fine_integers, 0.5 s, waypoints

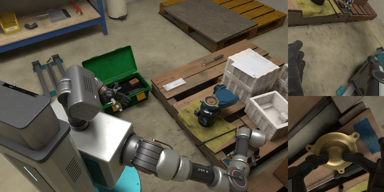R 501 -671 175, 0 -1 -100, -37 93 -1, 24, tips 0 -23 129, 23 87 140, 0 19 131, -23 92 138. L 487 98 338, -3 -86 -51, -87 -23 43, 126, tips 0 76 145, 23 -74 147, 0 -74 147, -23 -74 147. Base. Camera -292 -444 1399, 62 31 -72, 41 -91 -4
50070,-67068,17499,-5833,30838,-123,2363,0,-2273,12948,2303,8734,13998,0,1860,13079,-2303,9204,13769,48746,9764,33837,18616,-11042,5981,12610,0,7571,14488,2303,-7408,14653,0,-7407,14654,-2303,-7407,14654,0,0,0

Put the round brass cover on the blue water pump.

50279,-66809,21335,-5837,30835,-119,952,0,-1321,12498,2303,7864,14452,0,311,12295,-2303,8268,14287,48742,9768,33840,18618,-11041,5981,12610,0,7576,14485,2303,-7410,14652,0,-7410,14652,-2303,-7410,14652,11,16,0
